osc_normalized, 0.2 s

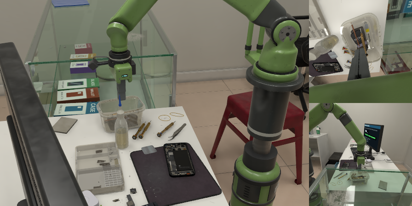R 463 -78 95, 0 0 -100, 15 -99 0, 0. Camera 527 922 652, -15 -86 -49, -99 17 0

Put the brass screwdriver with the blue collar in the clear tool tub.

[0.000, 0.000, 0.000, 0.001, 0.004, -0.006, 1.00]
